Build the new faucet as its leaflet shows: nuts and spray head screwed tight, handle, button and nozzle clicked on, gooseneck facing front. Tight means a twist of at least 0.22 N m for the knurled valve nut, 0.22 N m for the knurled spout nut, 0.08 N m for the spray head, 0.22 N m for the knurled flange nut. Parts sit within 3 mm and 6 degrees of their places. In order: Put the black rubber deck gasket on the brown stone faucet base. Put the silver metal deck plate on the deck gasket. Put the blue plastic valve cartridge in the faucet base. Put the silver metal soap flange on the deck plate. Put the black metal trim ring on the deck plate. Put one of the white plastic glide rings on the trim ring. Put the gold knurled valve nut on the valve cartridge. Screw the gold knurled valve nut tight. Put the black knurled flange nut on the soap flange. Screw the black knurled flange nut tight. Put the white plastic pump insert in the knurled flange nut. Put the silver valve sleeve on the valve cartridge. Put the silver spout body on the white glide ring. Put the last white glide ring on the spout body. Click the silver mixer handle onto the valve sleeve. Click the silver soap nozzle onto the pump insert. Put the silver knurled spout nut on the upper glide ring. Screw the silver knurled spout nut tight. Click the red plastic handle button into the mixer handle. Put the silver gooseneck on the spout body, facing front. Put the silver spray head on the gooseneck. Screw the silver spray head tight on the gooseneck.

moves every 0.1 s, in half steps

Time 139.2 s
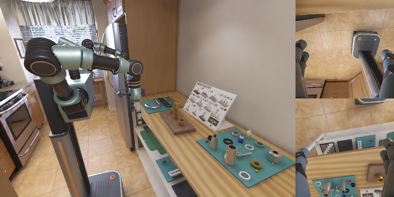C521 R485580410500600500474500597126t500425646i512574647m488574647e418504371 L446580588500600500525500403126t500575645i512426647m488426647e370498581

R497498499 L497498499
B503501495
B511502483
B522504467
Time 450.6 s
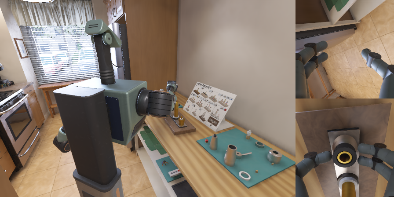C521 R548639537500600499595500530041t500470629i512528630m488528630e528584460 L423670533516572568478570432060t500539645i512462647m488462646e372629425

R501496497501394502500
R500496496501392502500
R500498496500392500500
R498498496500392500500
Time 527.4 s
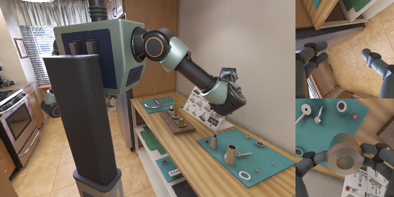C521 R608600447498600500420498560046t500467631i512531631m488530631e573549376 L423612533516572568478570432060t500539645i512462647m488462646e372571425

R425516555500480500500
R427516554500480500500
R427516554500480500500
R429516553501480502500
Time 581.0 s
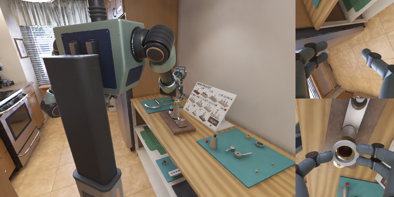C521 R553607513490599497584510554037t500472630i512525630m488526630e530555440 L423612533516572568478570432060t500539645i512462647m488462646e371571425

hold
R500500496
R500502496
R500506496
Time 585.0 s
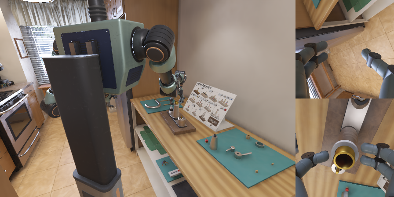C521 R553614513490599497584510554050t500466631i512533632m488533631e530556440 L423612533516572568478570432060t500539645i512462647m488462646e371571425

R500458496501506491500
R503442492504512488500
R510442483504518488500t500501500m500499500
R525460470501526491500t500501499i500499499m500499499
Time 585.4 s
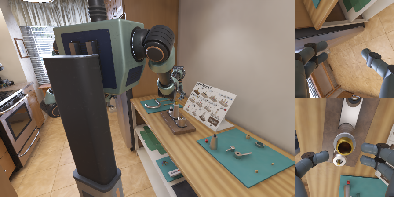C521 R554604512498600500588502547050t500466631i512533632m488533631e527558438 L423612533516572568478570432060t500539645i512462647m488462646e371571425

R538488456498534496500t500501500i500499500m500499500
R547504452500538500500t500502500i500498500m500498500
R548506450500538500500t500501499i500498499m500499500
R548504450500538500500t500502499i500498499m500498499
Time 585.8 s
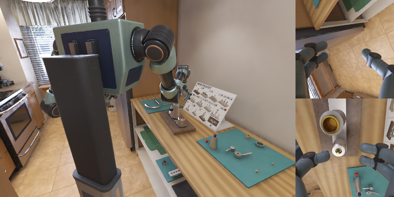C521 R563603503499600500597501523046t500468630i512531632m488531631e532562431 L423612533516572568478570432060t500539645i512462647m488462646e371571425

R548502448500538500500t500501499
R547502450500538500500t500502499i500499499m500498499
R547502450500540500500t500504499i500496499m500496499
R546504449500540500500t500503499i500497499m500497499
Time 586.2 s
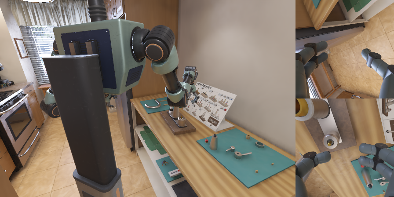C521 R572604494499600500600501499044t500469629i512530631m488530630e539565422 L423612533516572568478570432060t500539645i512462647m488462646e371571425

R547502450500538500500t500501500i500499500m500499500
R545504447498538501500t500499501m500501501
R541504448500538500500
R538510445500538500500
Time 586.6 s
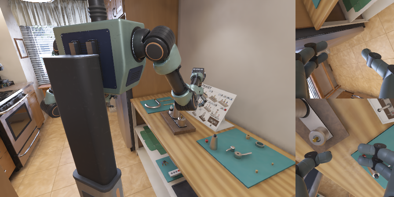C521 R582605482499600500594501467040t500471629i512528630m488528630e547566413 L423612533516572568478570432060t500539645i512462647m488462646e371571425

R539512443500538500500t500499500
R540514440500538500500
R538514441500538500500
R538516441500538500500
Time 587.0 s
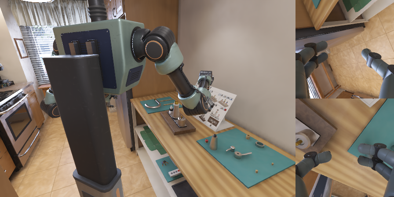C521 R591608470499600500582501443041t500470629i512528630m488529631e555565401 L423612533516572568478570432060t500539645i512462647m488462646e371571425

R540516440500538500500
R539516438500538500500
R539514436500538500500
R539514436500538500500
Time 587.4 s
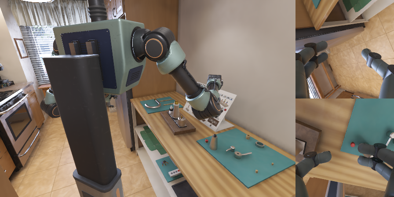C521 R599612457499600500563501422042t500470629i512528630m488529631e562561387 L423612533516572568478570432060t500539645i512462647m488462646e371571425

R536514440500538500500
R536514440500538500500
R539514438502538499500
R539516438502538499500
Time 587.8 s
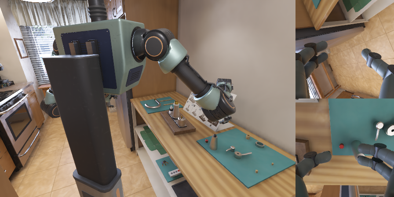C521 R607616445499600501539501408042t500470629i512528630m488529631e568555376 L423612533516572568478570432060t500539645i512462647m488462646e371571425

R537518437500538500500
R531520439500538500500
R529526438500538500500
R526530437500538500500
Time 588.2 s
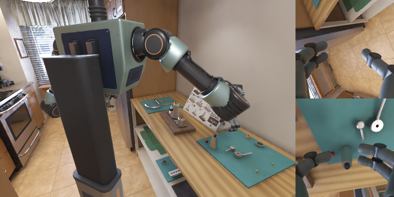C521 R614620434500600501515501401042t500470629i512528630m488529631e571549366 L423612533516572568478570432060t500539645i512462647m488462646e371571426

R525532440500538500500
R523532441499538498500
R521532440499538498500
R517532441500538500500
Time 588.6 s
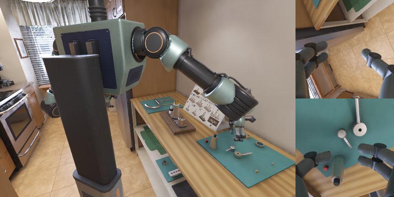C521 R620628420500600501484501401042t500470629i512528630m488529631e572545360 L423612533516572568478570432060t500539645i512462647m488462646e371571426

R518534443500538500500
R510544457500536500500
R505554474500530500500
R500546489500522500500
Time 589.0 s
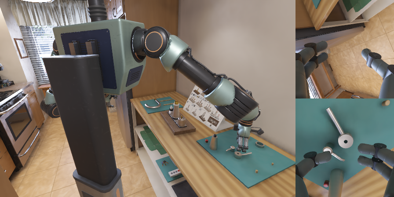C521 R623637411500600501460501408042t500470629i512528630m488529631e571547360 L423611533516572568478570432060t500539645i512462647m488462646e372571426

R498532496499516498500
R497516499
hold
hold
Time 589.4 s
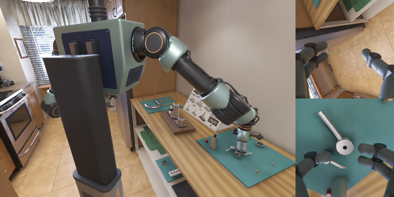C521 R623642411500600501453501412042t500470629i512528630m488529631e569550362 L423612533516572568478570432060t500539645i512462647m488462646e372571426

hold
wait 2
R496496500
hold
hold
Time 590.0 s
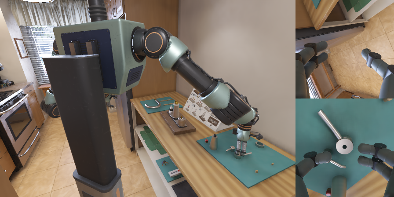C521 R622642411500600501454501411042t500470629i512528630m488529631e569550362 L423612533516572568478570432060t500539645i512462647m488462646e372571426

hold
R497502499500502500500
R497504499500504500500i500501500
R497508499500506500500
R497510499500506500500
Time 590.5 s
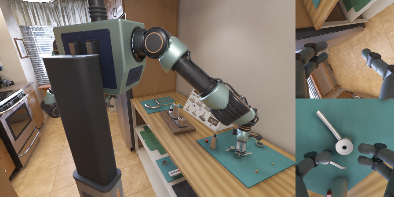C521 R622643411500600501451501413042t500470629i512529630m488529631e568551363 L423612533516572568478570432060t500539645i512462647m488462646e372571426

R497510497500506500500
R497508497500504500500
R497506499500504500500
hold
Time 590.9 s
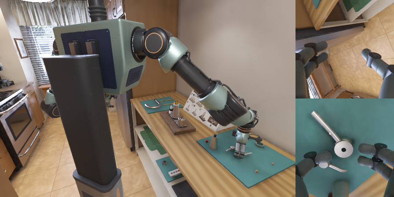C521 R622646410500600500448500414042t500470629i512529630m488529631e567552364 L423612533516572568478570432060t500539645i512462647m488462646e372571426

R500500500
hold
hold
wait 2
R497500497
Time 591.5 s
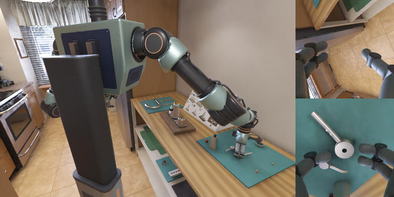C521 R622646411500600500448500415042t500470629i512529630m488529631e567552365 L423612533516572568478570432060t500539645i512462647m488462646e372571426

R499504498500502500500
R497508499500504500500
R498510501502504499500
R498510501502504499500
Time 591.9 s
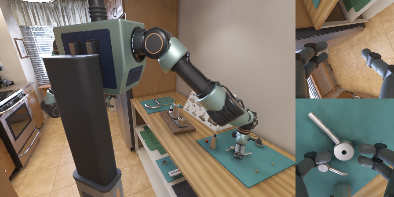C521 R622647410500600500446500416042t500470629i512529630m488529631e567553366 L423612533516572568478570432060t500539645i512462647m488462646e372571426

R500508500
R499508498500502500500
R497508499
R497508499499502498500
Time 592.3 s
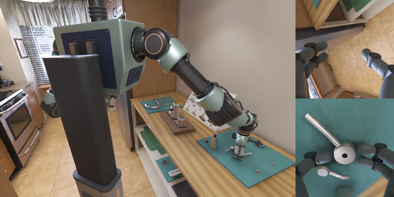C521 R623650411500600501445501417042t500470629i512529630m488529631e566555368 L423612533516572568478570432060t500539645i512462647m488462646e372571426

R499508498
R497506499
R497504499
R497504499
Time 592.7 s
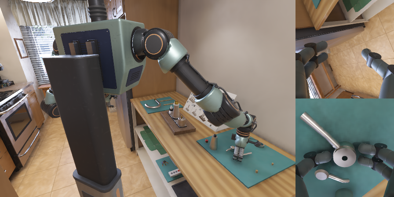C521 R622652411500600501444501417042t500470629i512529630m488529631e566556369 L423612533516572568478570432060t500539645i512462647m488462646e372571426

R497502499500502500500
hold
R499498498500500500500
hold
hold
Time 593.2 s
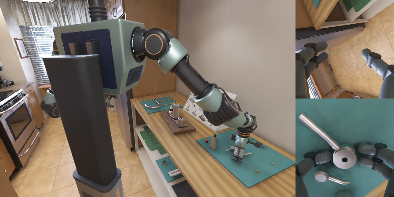C521 R623653411500600501444501417042t500470629i512529630m488529631e566556370 L423612533516572568478570432060t500539645i512462647m488462646e372571426

Rt500506500i500495500m500495500
hold
Rm500495500
Ri500495500m500495500
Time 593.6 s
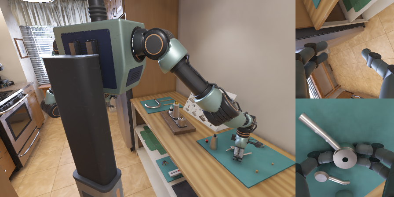C521 R623653411500600501444501417032t500475629i512525630m488524631e566556370 L423612533516572568478570432060t500539645i512462647m488462646e372571426

Rt500497500i500496500m500495500
Ri500495500m500495500
Ri500501500m500495500
Rm500495500
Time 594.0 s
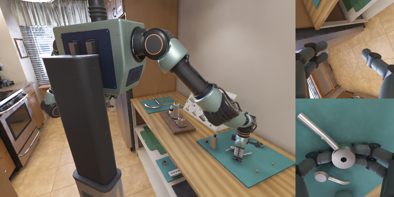C521 R622653411500600501444501417031t500472630i512522630m488519631e566556370 L423612533516572568478570432060t500539645i512462647m488462646e372571426

Rm500495500
Rt500505499i500497499m500498499
Rt500508498i500494499m500498498
hold
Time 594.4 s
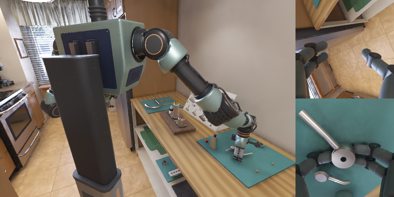C521 R623653411500600501444501417027t500475629i512520630m488518631e566556370 L423612533516572568478570432060t500539645i512462647m488462646e372571426

Ri500495499m500495498
R497496499t500507497i500495498m500493497
R497492499t500508497i500494498m500492497
R497484499500498500500
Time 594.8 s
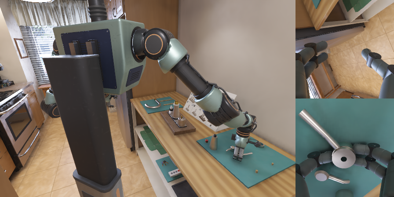C521 R623652411500600501444501417027t500475629i512520630m488518631e566556369 L423612533516572568478570432060t500539645i512462647m488462646e372571426

R497478499t500509497i500493498
R497476497500496500500m500492496
R497476497500494500500t500509496m500491496
R497474499500494500500t500510495i500492496m500490495
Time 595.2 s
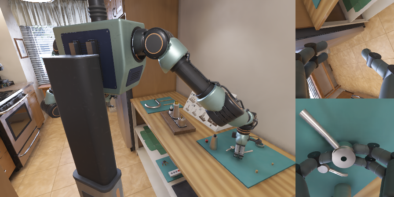C521 R622648410500600500446500416026t500475630i512520630m488518631e567554366 L423612533516572568478570432060t500539645i512462647m488462646e372571425

R498474501500494500500t500511495i500491496m500489495
R497478499500492500500t500512495
R499480498500492500500
R499484498500494500500t500512494
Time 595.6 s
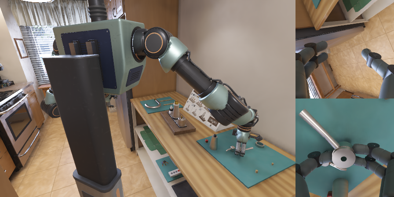C521 R623644411500600500451500413026t500475630i512519630m488518631e568551363 L423612533516572568478570432060t500539645i512462647m488462646e372571426

R498486501
R497490499500498500500
hold
hold
hold
